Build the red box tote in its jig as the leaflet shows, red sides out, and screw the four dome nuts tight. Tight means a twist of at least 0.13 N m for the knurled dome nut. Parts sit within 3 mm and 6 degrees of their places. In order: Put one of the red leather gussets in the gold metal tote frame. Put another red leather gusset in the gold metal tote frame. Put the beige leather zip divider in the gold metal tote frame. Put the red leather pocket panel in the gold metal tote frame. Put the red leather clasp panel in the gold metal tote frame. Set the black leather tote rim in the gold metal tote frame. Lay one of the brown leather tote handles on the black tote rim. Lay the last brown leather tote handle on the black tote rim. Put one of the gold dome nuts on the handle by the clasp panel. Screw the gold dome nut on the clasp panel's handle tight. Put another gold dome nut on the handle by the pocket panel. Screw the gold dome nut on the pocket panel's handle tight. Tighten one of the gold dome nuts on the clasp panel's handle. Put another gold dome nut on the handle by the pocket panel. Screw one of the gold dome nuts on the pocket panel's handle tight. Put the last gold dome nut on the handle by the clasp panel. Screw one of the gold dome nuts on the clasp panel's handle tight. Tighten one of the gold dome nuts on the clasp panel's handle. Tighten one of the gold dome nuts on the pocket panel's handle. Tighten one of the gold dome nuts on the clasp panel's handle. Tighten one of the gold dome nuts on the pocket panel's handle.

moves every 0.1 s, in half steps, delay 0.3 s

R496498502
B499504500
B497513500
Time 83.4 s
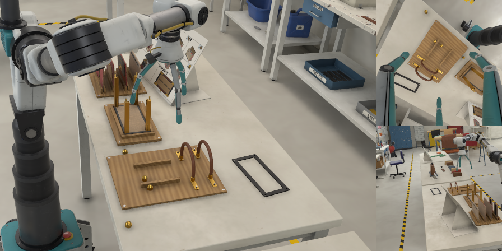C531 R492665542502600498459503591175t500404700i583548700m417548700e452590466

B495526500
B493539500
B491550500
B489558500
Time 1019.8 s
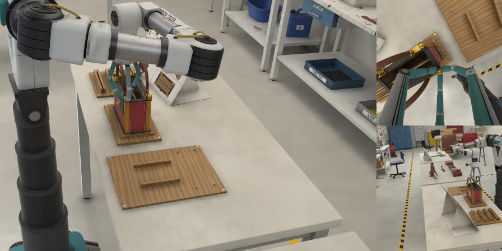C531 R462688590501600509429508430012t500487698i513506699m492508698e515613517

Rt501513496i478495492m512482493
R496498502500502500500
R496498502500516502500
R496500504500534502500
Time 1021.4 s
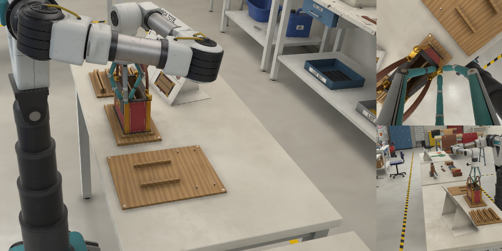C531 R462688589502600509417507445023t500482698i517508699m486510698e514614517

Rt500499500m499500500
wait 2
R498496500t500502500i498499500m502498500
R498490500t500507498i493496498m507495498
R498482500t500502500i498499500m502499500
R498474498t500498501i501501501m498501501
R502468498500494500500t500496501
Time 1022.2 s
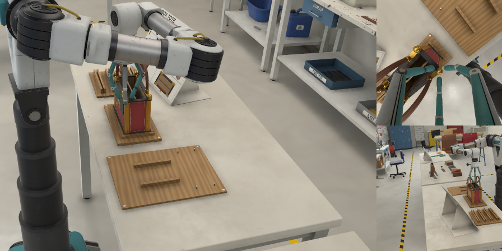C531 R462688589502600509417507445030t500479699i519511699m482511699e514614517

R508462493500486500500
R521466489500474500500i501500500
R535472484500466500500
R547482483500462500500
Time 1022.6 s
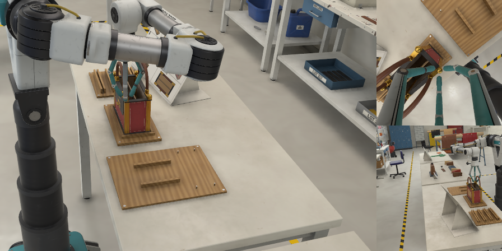C531 R462685589502600509417507445027t500480700i517510700m483510700e515613517

R553488486500460500500
R556492496500458498500
R555496508500458498500
R554498520500458498500
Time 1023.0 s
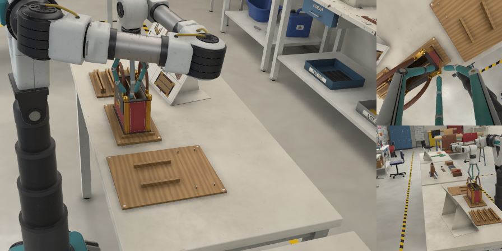C531 R467681587500600510427507432028t500479699i518510700m482510700e516609511

R548500529500458498500
R538504533500458498500
R527510536500458498500
R512514533500464498500e499500520
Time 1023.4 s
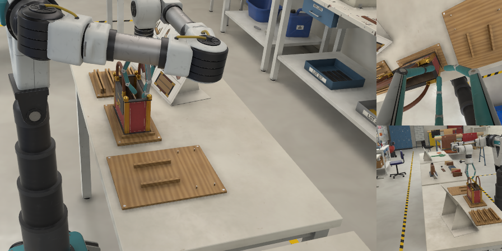C531 R477680588498600509445507417029t500479699i518510700m482510700e516608505

R504514530500472498500
R498512524
R495508516500492500500
R495504510
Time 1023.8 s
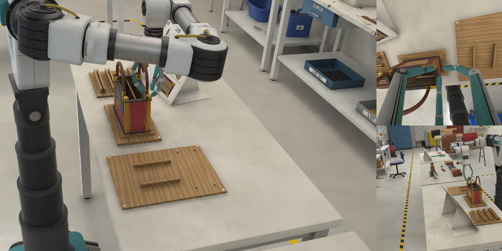C531 R482681594497600509466507406029t500479699i518510700m482510700e516609508

hold
R496500502
hold
hold
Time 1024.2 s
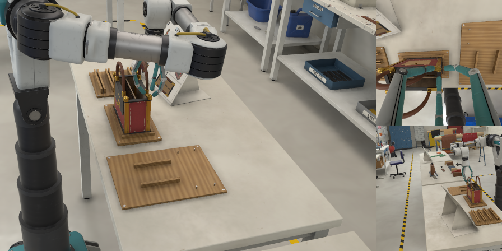C531 R483683597496600508473507404029t500479699i518510700m482510700e516609511

R496504500
R496510502
R496516502
R496520504
R494520504
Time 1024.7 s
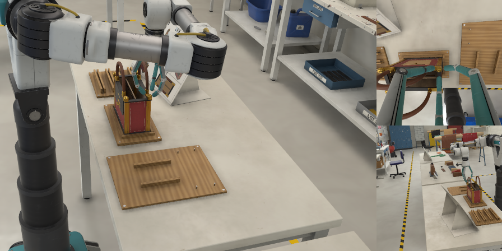C531 R482684598496600508473507404029t500479699i518510700m482510700e516609511

R494518504
hold
hold
hold
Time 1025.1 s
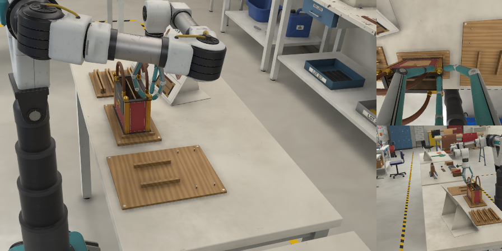C531 R482687598496600508473507404029t500479699i518510700m482510700e515611512

hold
R498500500i499500500m501499500
Rt500504499i494496498m507496498
R498500500500502500500t500502500i498499500m503499500
Rt500504500i496498500m505498500
Rt500498501i498499501m503499501
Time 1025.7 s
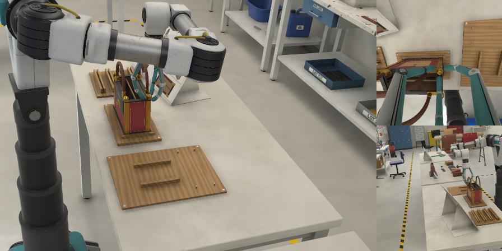C531 R482688598496600508473507404028t500479699i518510700m483510700e515612512

R496498500500502500500i496498500m503498500
Rt500503499i498498499m503498498
Rt500509498i492495497m508495497
R496498502500502500500t500513496i488493495m513493495
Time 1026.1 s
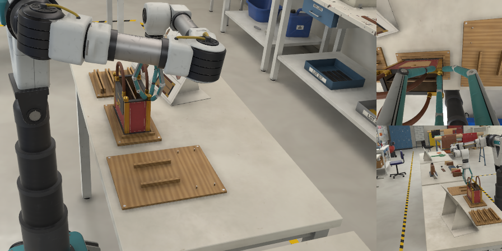C531 R482688598496600508472507404020t500481700i513508699m488507700e515612512

hold
R494498500500502500500t500510497m513492495
hold
hold
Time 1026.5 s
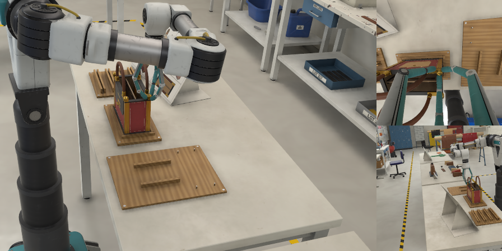C531 R482688598496600508471507405015t500483699i511506699m489507699e515612512

Ri490495496
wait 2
R494496502500502500500t500504499i495497499m507496498
R494496502500506500500t500500501i500500501m501499500
R492496503500506500500t500504499i495497499m507496498
Rt500508497i489494495m512492495
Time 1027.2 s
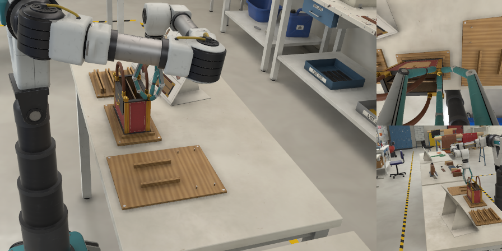C531 R482688598496600509470507405015t500484699i510506698m489507699e515612512

R494496502500502500500t500509497i487493495m513492495
R494498502500502500500t500509497i487493495
hold
R494498502500502500500
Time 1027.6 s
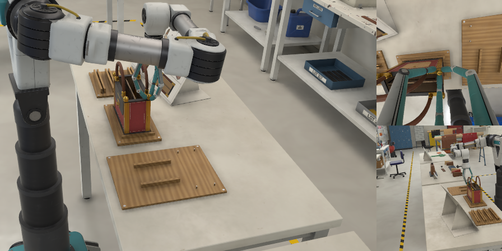C531 R482688598497600509467507406015t500484699i511506699m489507699e515612512

Ri488494496
hold
Rm513491495
R494496504500500500500i488495495
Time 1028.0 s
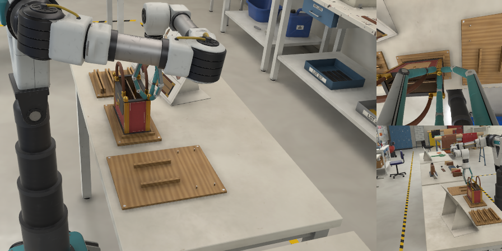C531 R482688598497600509465507406014t500485698i510506699m489507699e515612512

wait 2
R494496504500510502500i486494495m514491494
R492496505500518502500t500509497i485494494m515490493
hold
R492498503500510500500m515489493
Ri484494494
